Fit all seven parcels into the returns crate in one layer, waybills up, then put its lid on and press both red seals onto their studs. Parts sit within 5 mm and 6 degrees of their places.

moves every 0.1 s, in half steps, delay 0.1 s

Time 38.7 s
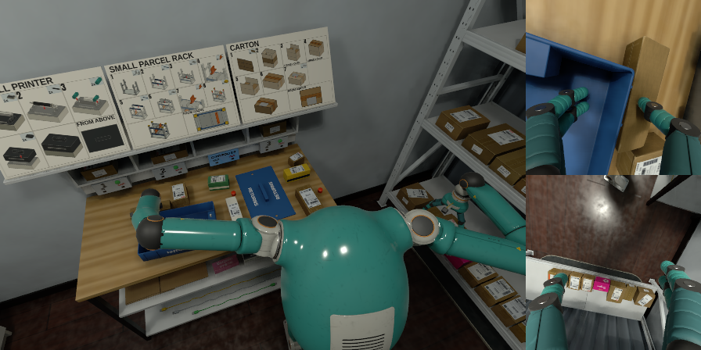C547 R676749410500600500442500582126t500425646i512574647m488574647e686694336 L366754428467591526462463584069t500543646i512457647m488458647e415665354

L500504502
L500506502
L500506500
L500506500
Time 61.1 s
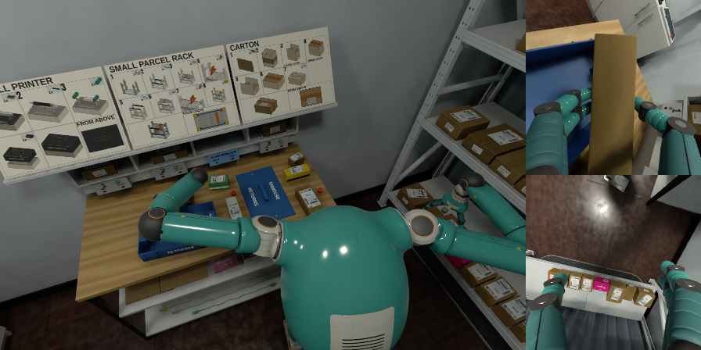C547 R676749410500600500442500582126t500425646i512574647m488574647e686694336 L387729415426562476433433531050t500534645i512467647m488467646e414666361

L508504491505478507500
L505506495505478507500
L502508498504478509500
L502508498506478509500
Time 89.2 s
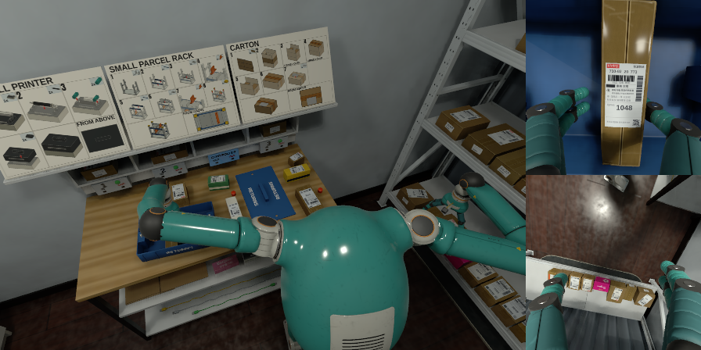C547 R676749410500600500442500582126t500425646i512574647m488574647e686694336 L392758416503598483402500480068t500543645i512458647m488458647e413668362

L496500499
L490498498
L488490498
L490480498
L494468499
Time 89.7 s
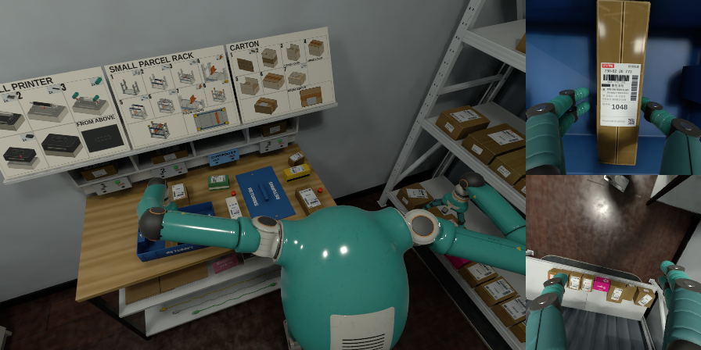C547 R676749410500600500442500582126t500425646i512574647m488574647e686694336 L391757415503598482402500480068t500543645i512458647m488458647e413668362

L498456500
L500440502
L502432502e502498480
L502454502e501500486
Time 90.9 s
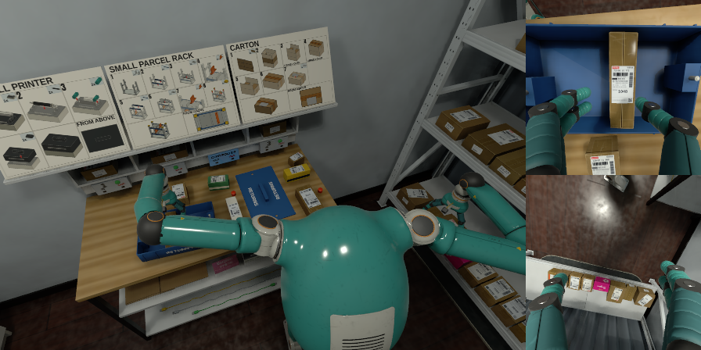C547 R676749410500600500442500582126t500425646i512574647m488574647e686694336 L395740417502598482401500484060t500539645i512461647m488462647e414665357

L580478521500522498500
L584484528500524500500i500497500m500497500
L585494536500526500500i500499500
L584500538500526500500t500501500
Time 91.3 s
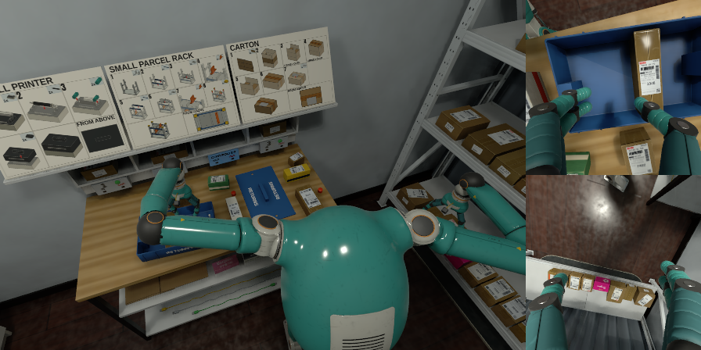C547 R676749410500600500442500582126t500425646i512574647m488574647e686694336 L411736421499598483400499499061t500539645i512461647m488461647e414665358

L584502538502526500500
L582502540502526502500
L582502540502526502500
L580500539502526500500
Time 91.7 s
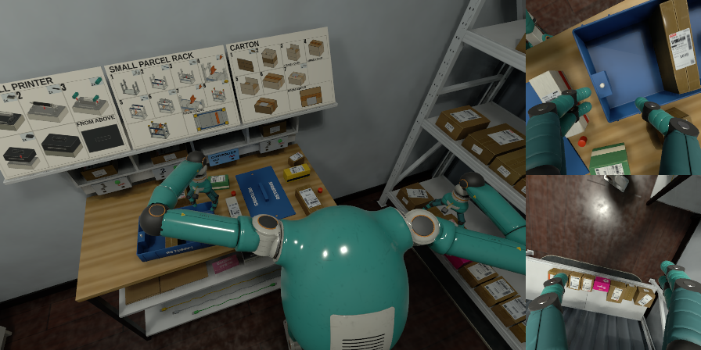C547 R676749410500600500442500582126t500425646i512574647m488574647e686694336 L429736429494599484402498519062t500540645i512461646m488461647e414667367

L580498541502526500500
L584500542500526500500
L586502542500526502500e515514582
L586502540502526502500e521508581
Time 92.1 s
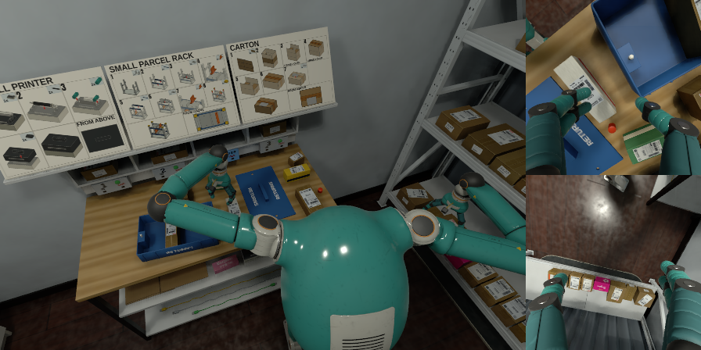C547 R676749410500600500442500582126t500425646i512574647m488574647e686694336 L447736438491599486407496538062t500540645i512461646m488461647e414671382

L584500540502526502500
L582500540502526500500
L582502542502526500500
L580502541502526502500
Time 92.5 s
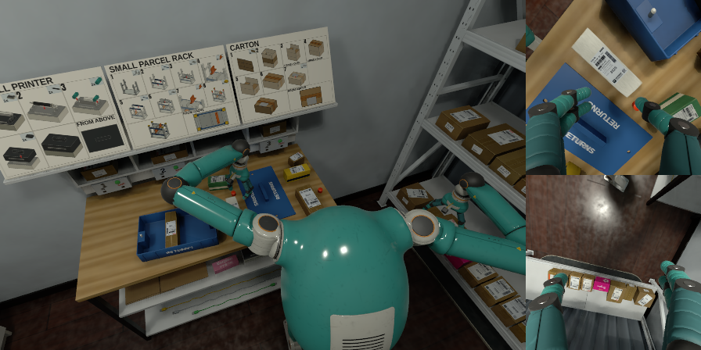C547 R676749410500600500442500582126t500425646i512574647m488574647e686694336 L465736446486598489417495555062t500540645i512461646m488461647e420674399

L582500542502526502500
L582500542502526500500
L582500542502526500500e560504570
L582500542502526502500
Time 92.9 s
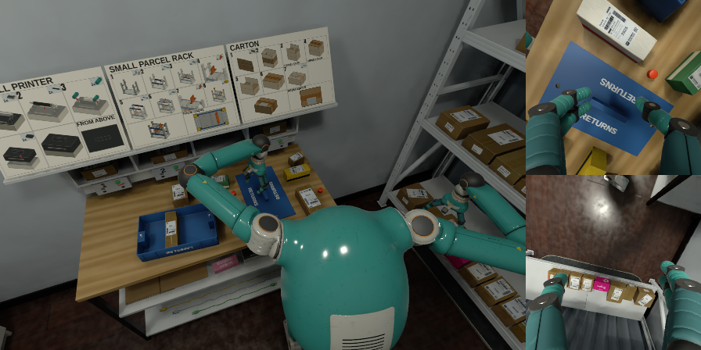C547 R676749410500600500442500582126t500425646i512574647m488574647e686694336 L482736455483598493429493570062t500540645i512461647m488461647e431677416

L584500542502526502500
L586502540502526502500
L584502540502526500500
L579504543502526500500
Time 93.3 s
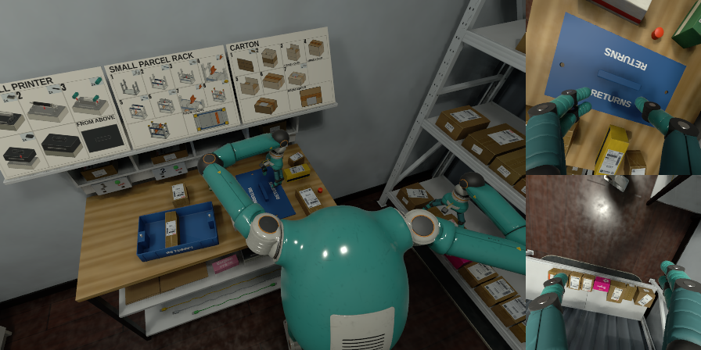C547 R676749410500600500442500582126t500425646i512574647m488574647e686694336 L501736464481598497444491582062t500540645i512461646m488461647e446678430

L577508547504524501500
L574512552504520501500
L569514556504518501500
L567518557504518501500
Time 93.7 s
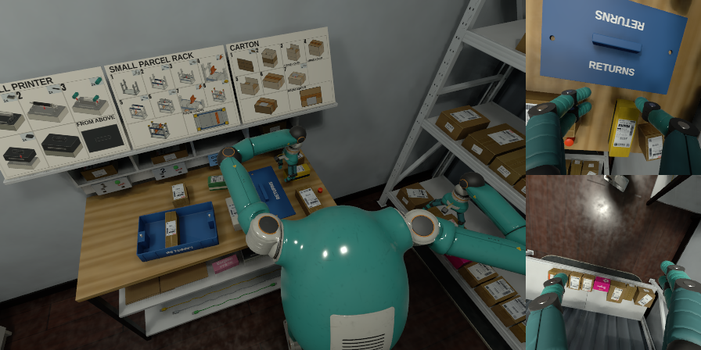C547 R676749410500600500442500582126t500425646i512574647m488574647e686694336 L517738474480598502459490591062t500540645i512461646m488461647e462680439

L565520557504516501500
L554524549502514500500
L540524538498510500500
L523524527496504497500
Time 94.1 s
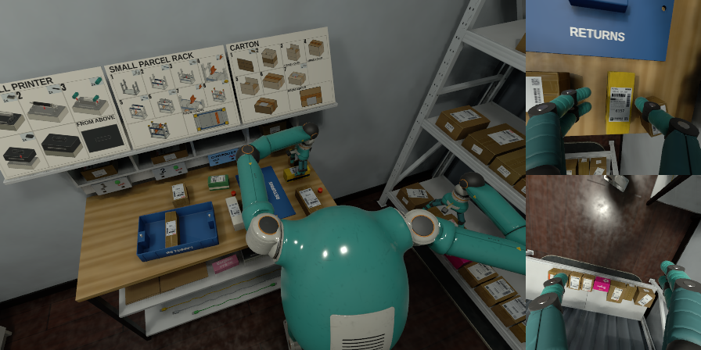C547 R676749410500600500442500582126t500425646i512574647m488574647e686694336 L531742485479598505470488595062t500540645i512461647m488461647e479683444

L515522519496500497500
L506514509498500498500
hold
L500500500
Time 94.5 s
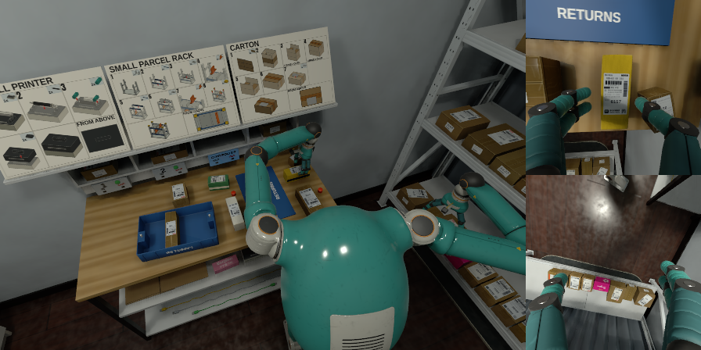C547 R676749410500600500442500582126t500425646i512574647m488574647e686694336 L535746490481598503472492596062t500540645i512461647m488461647e485686445

L500500500500500500500
hold
hold
L498502502496500499500
L497506504494500499500
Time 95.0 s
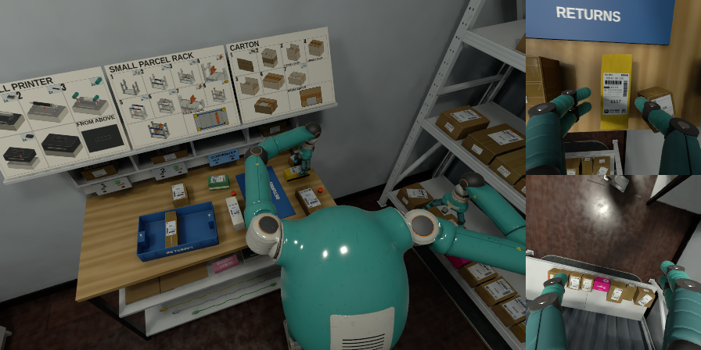C547 R676749410500600500442500582126t500425646i512574647m488574647e686694336 L535746490481598503472492596062t500540645i512461647m488461647e485686445

L495510505493498497500
L495514505491498496500
L495516503493498497500
L497520504494500499500
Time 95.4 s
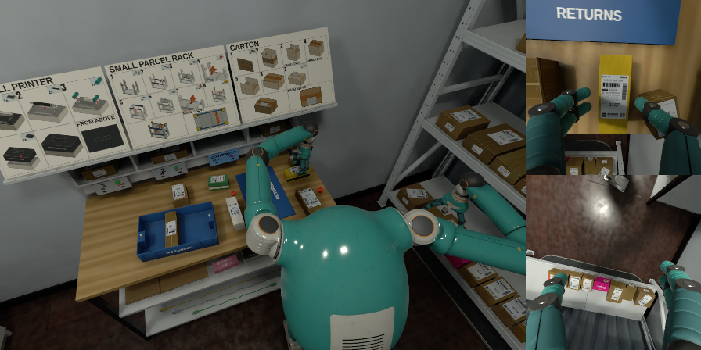C547 R676749410500600500442500582126t500425646i512574647m488574647e686694336 L534749491483598496471499596062t500540645i512461647m488461647e486687445

L500520502498500500500
L500522500
L500518500
L500516500
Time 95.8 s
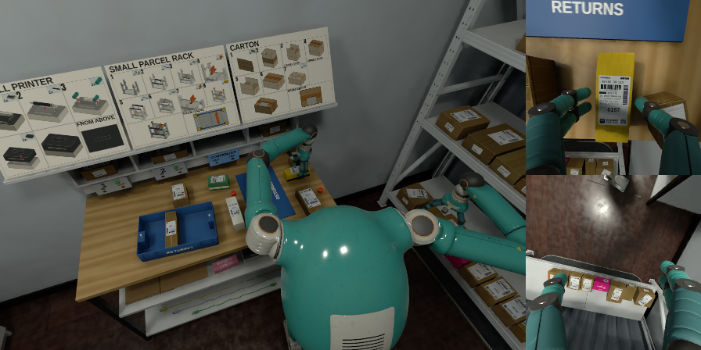C547 R676749410500600500442500582126t500425646i512574647m488574647e686694336 L534753491483598495471500596062t500540645i512461647m488461647e487690445

L502512500
L500510500
hold
hold
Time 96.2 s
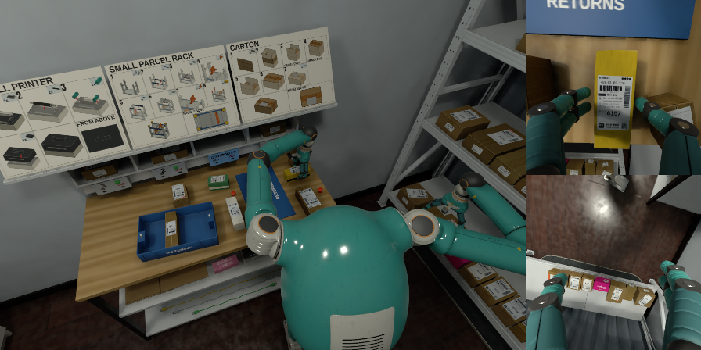C547 R676749410500600500442500582126t500425646i512574647m488574647e686694336 L534756491483598495471500596062t500540645i512461647m488461647e487691445

hold
Lt500495500i500505500m500505500
hold
Lt500495500i500505500m500505500
Lt500495500i500505500m500505500
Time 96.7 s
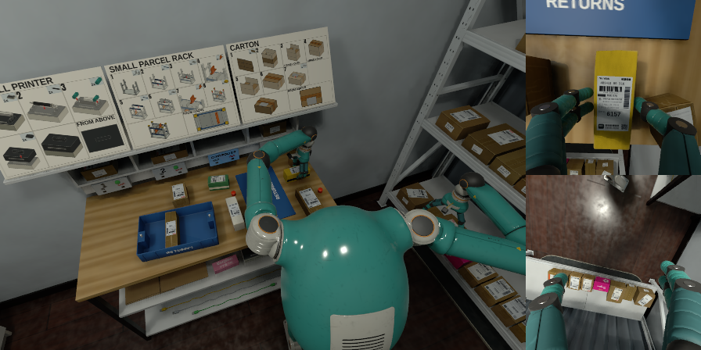C547 R676749410500600500442500582126t500425646i512574647m488574647e686694336 L534756491483598495471500596054t500536645i512465647m488465647e487692445

Lt500495500i500505500m500505500
Lt500495500i500505500m500505500
Lt500501500i500505500m500505500
Lt500495499i500504499m500504499
Lt500483495i500512497m500511497
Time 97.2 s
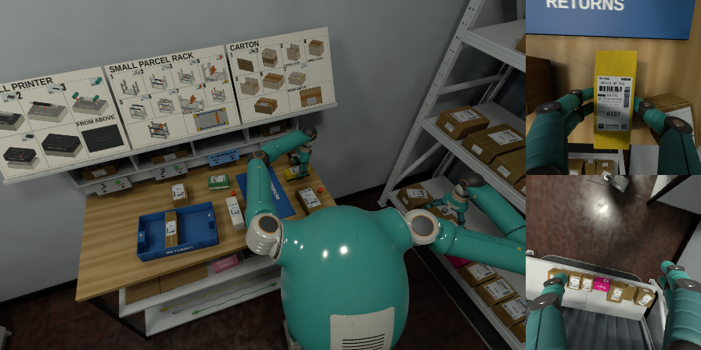C547 R676749410500600500442500582126t500425646i512574647m488574647e686694336 L534755491483598495471500596047t500533646i512469647m488469647e487692445

Lt500472491i500518495m500518495
Lt500471489i500520494m500520494
Lt500471490i500522494m500522494
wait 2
L500492498
L501482496
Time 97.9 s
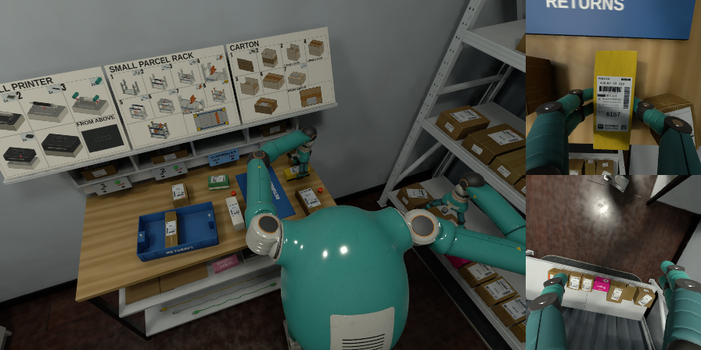C547 R676749410500600500442500582126t500425646i512574647m488574647e686694336 L534756491483598495471500596043t500530645i512470646m488470646e487692445

L502472490
L499464484
L497456473
L494452464
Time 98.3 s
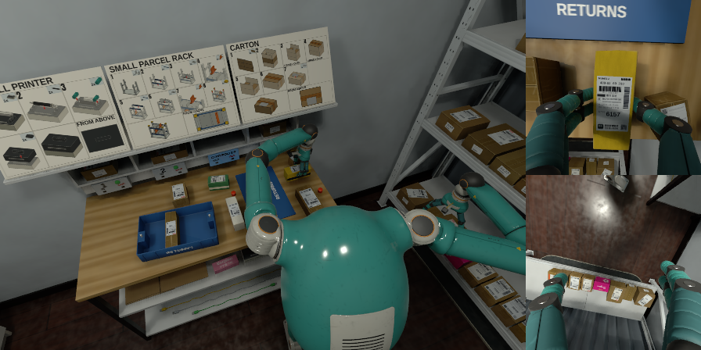C547 R676749410500600500442500582126t500425646i512574647m488574647e686694336 L534750489483598495471500596043t500530645i512470646m488470646e485689445

L485456461
L477460461
L469464462
L464466463e452476487
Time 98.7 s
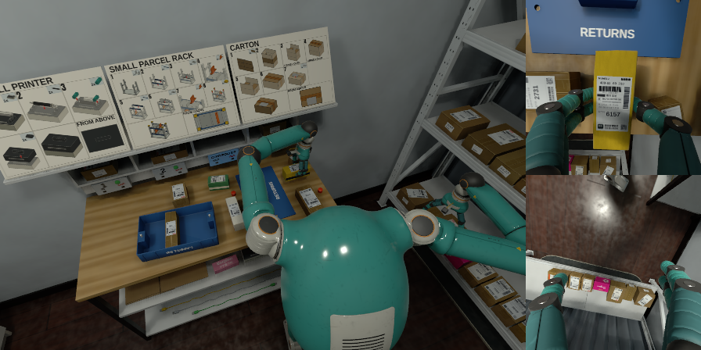C547 R676749410500600500442500582126t500425646i512574647m488574647e686694336 L531741481483599496471499596043t500530645i512470646m488470646e477684443

L460470462e450478485
L459472460e450482483
L456478465e451486481
L451486468498502500500e449490478
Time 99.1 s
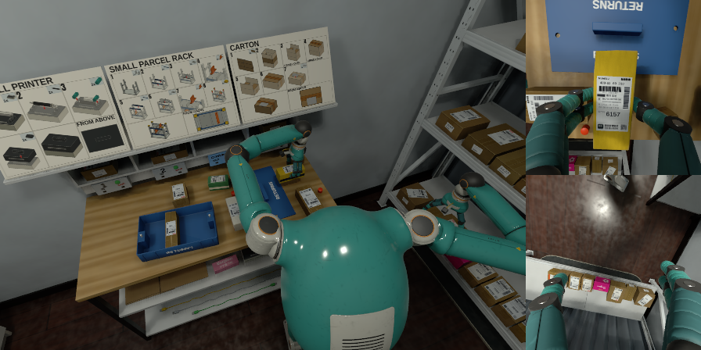C547 R676749410500600500442500582126t500425646i512574647m488574647e686694336 L522734473483599496471499596043t500530645i512470646m488470646e466679440

L446492472
L442492473500504500500
L442492473
L442494473498502502500
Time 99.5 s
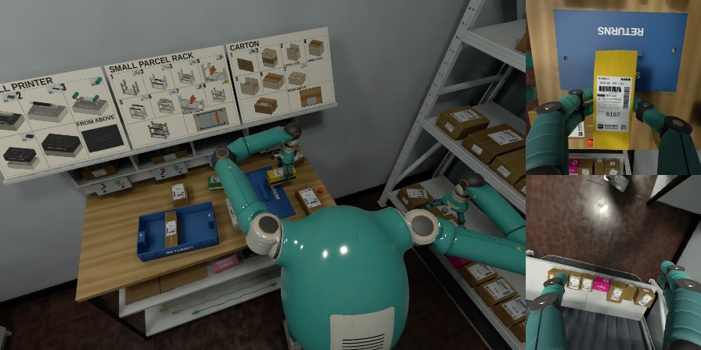C547 R676749410500600500442500582126t500425646i512574647m488574647e686694336 L511732466484599496472499596043t500530645i512470646m488470646e454678435

L442494473498502502500
L444494473
L444494473500502500500
L442496473500504500500
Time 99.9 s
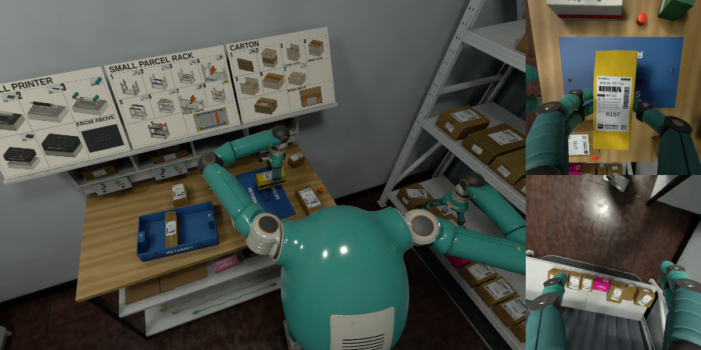C547 R676749410500600500442500582126t500425646i512574647m488574647e686694336 L498731461483598496474500597043t500530645i512470646m488470646e443677427

L442496473
L442496475500502500500
L442496473498502500500
L442496473498504502500
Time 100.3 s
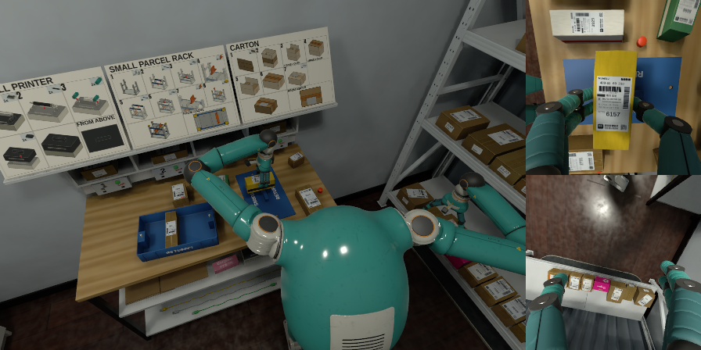C547 R676749410500600500442500582126t500425646i512574647m488574647e686694336 L486730455483599496476499597043t500530645i512470646m488470646e432676418

L442496473e463488446
L442494471500502500500e464484440
L442496471500502500500
L442498471
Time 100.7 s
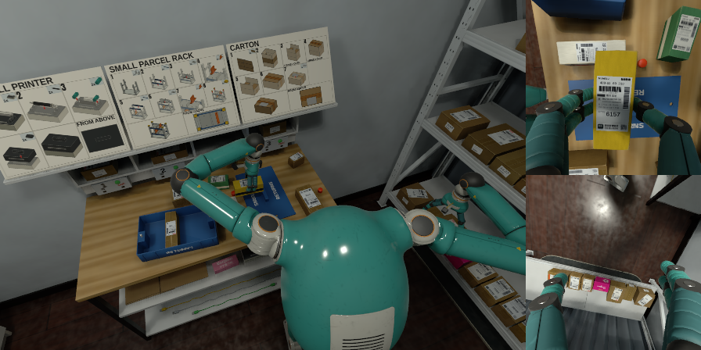C547 R676749410500600500442500582126t500425646i512574647m488574647e686694336 L473729449483598496478500598043t500530645i512470646m488470646e424673406

L442498471
L444498471
L444498471
L444498471
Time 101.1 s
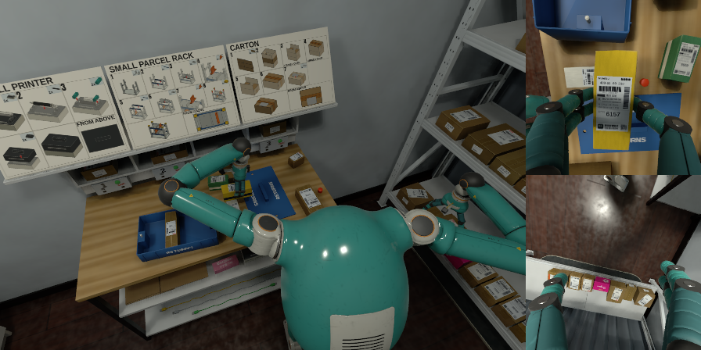C547 R676749410500600500442500582126t500425646i512574647m488574647e686694336 L461729443483598496478500598043t500530645i512470646m488470646e418672393

L443498469
L443500469
L442500471
L442500473
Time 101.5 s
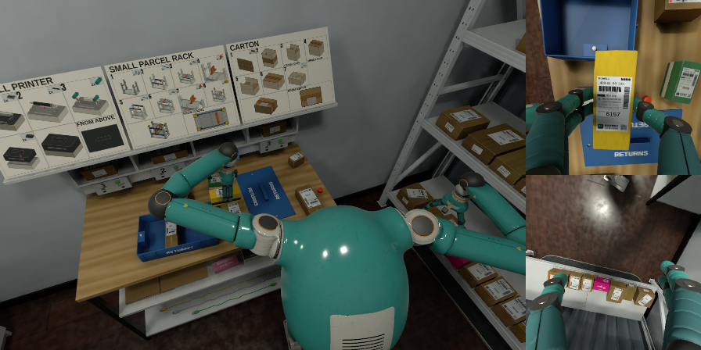C547 R676749410500600500442500582126t500425646i512574647m488574647e686694336 L449729437483598496478500598043t500530645i512470646m488470646e414669379

L444498471
L444498471
L444498473
L442498475
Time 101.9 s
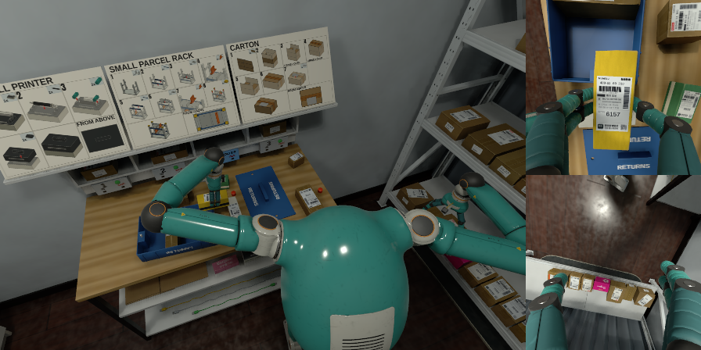C547 R676749410500600500442500582126t500425646i512574647m488574647e686694336 L436729431483598496478500598043t500530645i512470646m488470646e414666366

L442498473e505492450
L443500469e507494450
L445500469e508494455
L444502471
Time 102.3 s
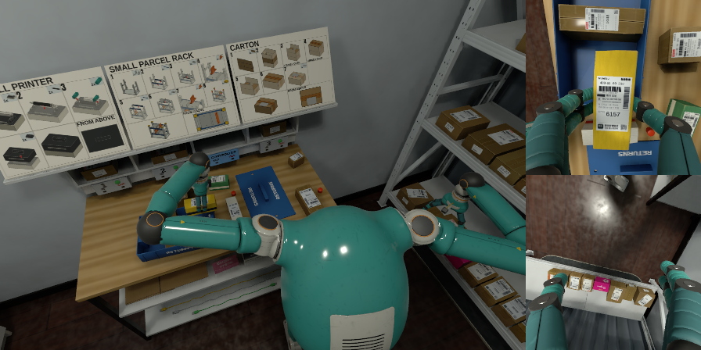C547 R676749410500600500442500582126t500425646i512574647m488574647e686694336 L424729425483598496478500598043t500530645i512470646m488470646e415664355

L449506476
L459516480
L474526487
L489532494
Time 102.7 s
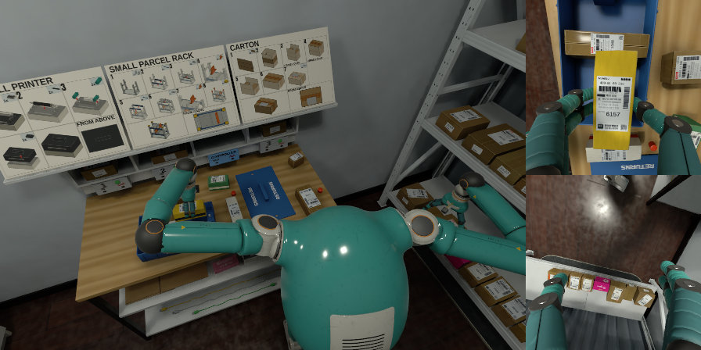C547 R676749410500600500442500582126t500425646i512574647m488574647e686694336 L413731420483598496478500598043t500530645i512470646m488470646e417662349

L496528499
L500520500500502500500
L502510500
hold
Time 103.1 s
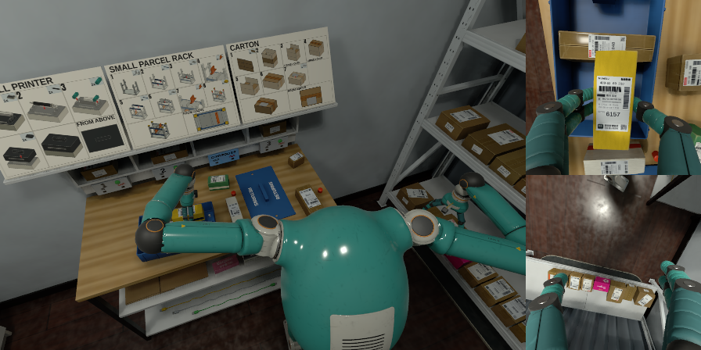C547 R676749410500600500442500582126t500425646i512574647m488574647e686694336 L411737419483598496479500598043t500530645i512470646m488470646e417662349

hold
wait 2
L502500500
L504502499
L506504499
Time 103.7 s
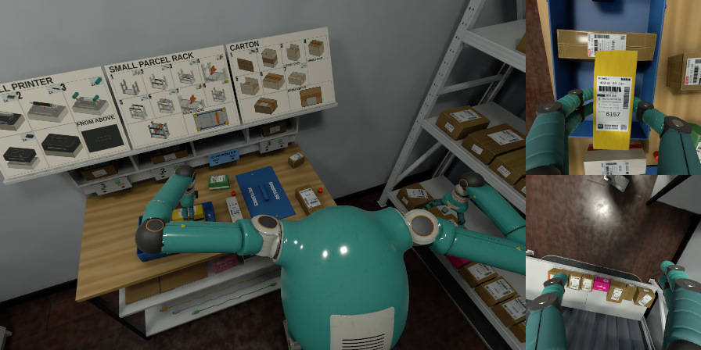C547 R676749410500600500442500582126t500425646i512574647m488574647e686694336 L412737419483598496479500598043t500530645i512470646m488470646e417662349

L505506497500498502500t500473490i500523493m500523493
L504508499
L504510501
L502510500
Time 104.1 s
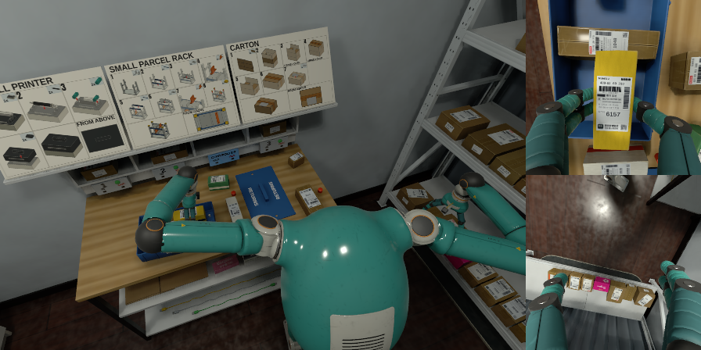C547 R676749410500600500442500582126t500425646i512574647m488574647e686694336 L413739419482598496478500598043t500530645i512470646m488470646e417662349

L500510500
L500510500
L500510500
L500510500
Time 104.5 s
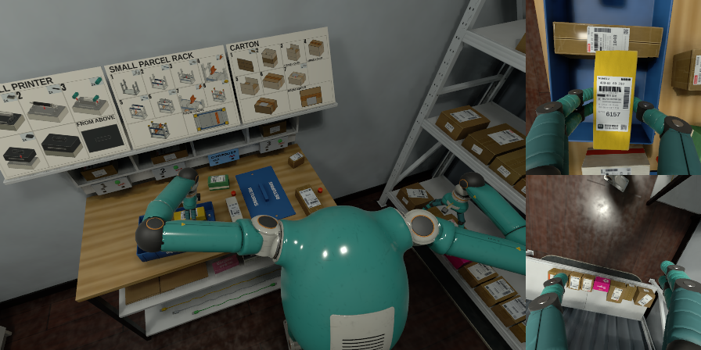C547 R676749410500600500442500582126t500425646i512574647m488574647e686694336 L413742419482598496478500598043t500530645i512470646m488470646e416662350

L500510500
L500510498
L500510498
L500510500
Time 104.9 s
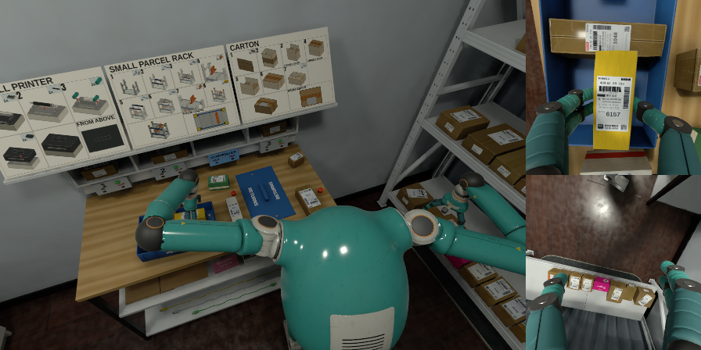C547 R676749410500600500442500582126t500425646i512574647m488574647e686694336 L413744419482598496478500598043t500530645i512470646m488470646e416662351

L502510500
L500512500
L500512500
L498510502
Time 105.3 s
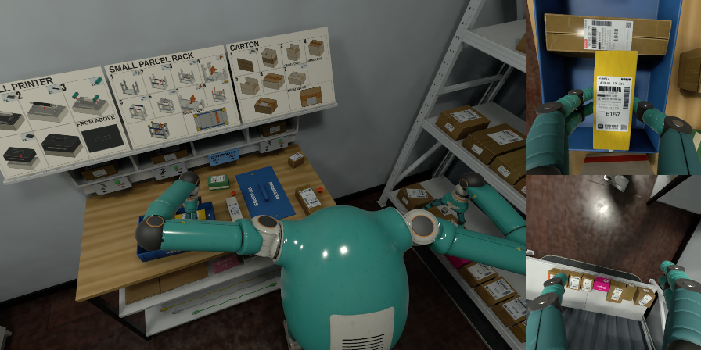C547 R676749410500600500442500582126t500425646i512574647m488574647e686694336 L413747419482598496478500598043t500530645i512470646m488470646e416663352

L500508500
L500510500
L500512500
L500512500
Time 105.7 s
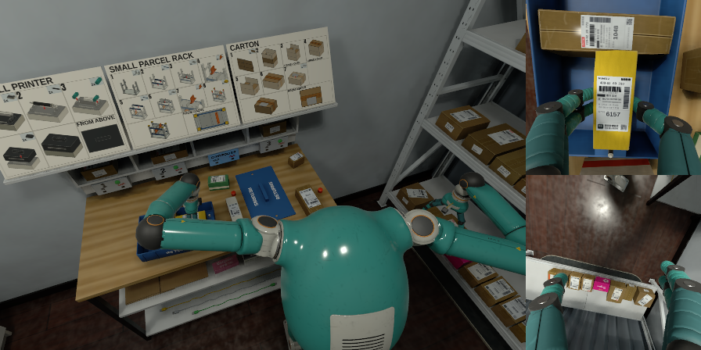C547 R676749410500600500442500582126t500425646i512574647m488574647e686694336 L413749419482598496479500598043t500530645i512470646m488470646e416663352

L502512500
L502510500
L500510500
L500510500
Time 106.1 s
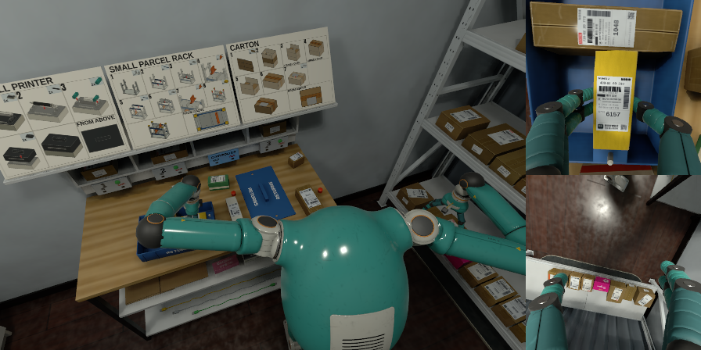C547 R676749410500600500442500582126t500425646i512574647m488574647e686694336 L413751419482598496478500598043t500530645i512470646m488470646e416663354

L500508500
L500508500
L500506498
L500504498
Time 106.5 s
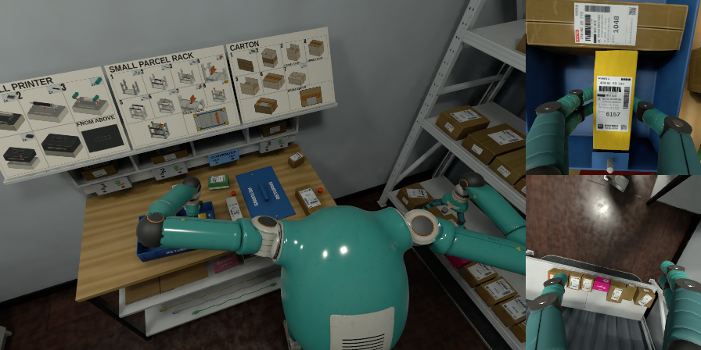C547 R676749410500600500442500582126t500425646i512574647m488574647e686694336 L413754419482598496478500598043t500530645i512470646m488470646e415664354

hold
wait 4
L500500502
L500502502
L500502500
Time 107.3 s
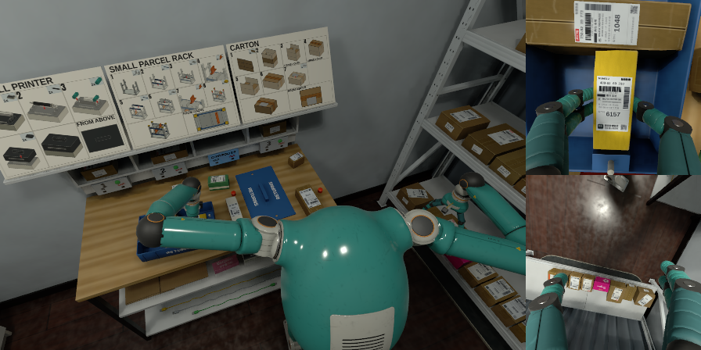C547 R676749410500600500442500582126t500425646i512574647m488574647e686694336 L413754419482598496478500598043t500530645i512470646m488470646e415664355

L500502498
L500502500
L500502500
L500502500
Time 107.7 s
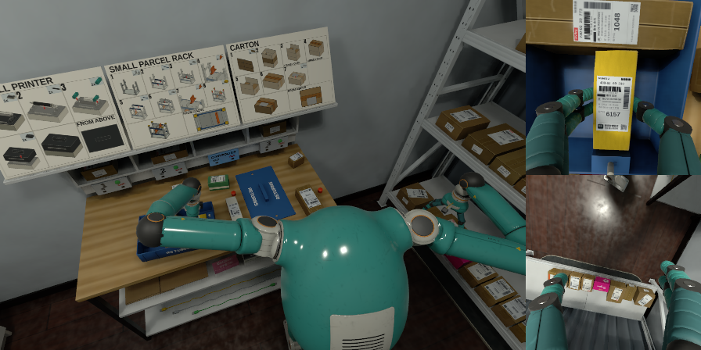C547 R676749410500600500442500582126t500425646i512574647m488574647e686694336 L413755419482598496478500598043t500530645i512470646m488470646e415664355

L500504500
hold
L500498500
hold
L500500500
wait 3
Lt500483496i500514497m500514497
Lt500497500i500503500m500502500
Lt500501500i500499500m500499500
Lt500502500i500497500m500498500
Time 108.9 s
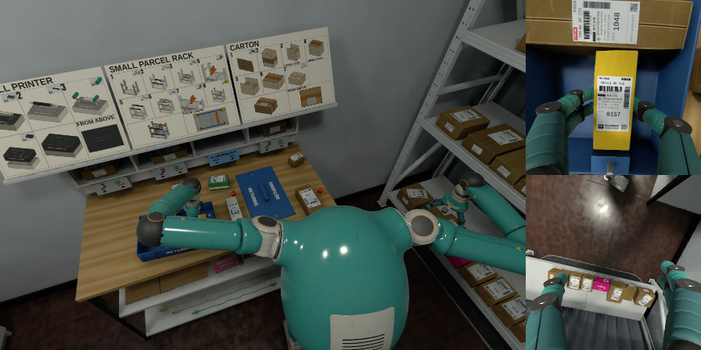C547 R676749410500600500442500582126t500425646i512574647m488574647e686694336 L413755419482598496478500598045t500532645i512470647m488470647e415664355

Lt500503500i500496500m500497500
Lt500505500i500494500m500494500
Lt500506500m500494500
Li500496500
hold
